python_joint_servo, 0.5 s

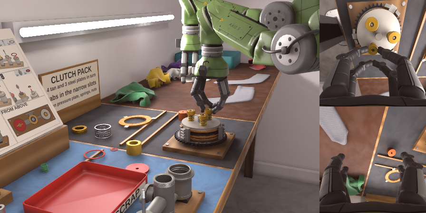R joints 21 -24 83 46 132 132 14, 455 -338 141, 1 0 -100, -12 99 0, 126, tips 18 -74 147, 18 74 147, -18 74 147, -18 -74 147. L joints -48 -17 62 61 50 -135 -95, 349 -97 102, -1 0 -100, 98 -22 -1, 17, tips 18 16 146, 18 -16 146, -18 -5 142, -18 5 142. Torso joints 793. Base. Camera 247 833 391, 25 -92 -29, -96 -26 -1
right.servo_j([0.360, -0.422, 1.446, 0.810, 2.298, 2.309, 0.243])
right.gripper.move(0.126)
right.move_thumb(0.018, -0.074, 0.147)
right.move_index(0.018, 0.074, 0.147)
right.move_middle(-0.018, 0.074, 0.147)
right.move_ring(-0.018, -0.074, 0.147)
left.servo_j([-0.830, -0.298, 1.086, 1.059, 0.878, -2.350, -1.654])
left.gripper.move(0.017)
left.move_thumb(0.018, 0.016, 0.146)
left.move_index(0.018, -0.016, 0.146)
left.move_middle(-0.018, -0.005, 0.142)
left.move_ring(-0.018, 0.005, 0.142)
torso.move(0.793)
base.move(0.000, 0.000, 0.000)

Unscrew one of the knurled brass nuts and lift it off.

right.servo_j([0.360, -0.423, 1.447, 0.811, 2.298, 2.309, 0.243])
left.servo_j([-0.794, -0.329, 1.235, 0.880, 0.804, -2.245, -0.738])
left.gripper.move(0.002)
left.move_thumb(0.018, 0.008, 0.143)
left.move_index(0.018, -0.005, 0.142)
left.move_middle(-0.018, 0.003, 0.140)
left.move_ring(-0.018, -0.003, 0.140)
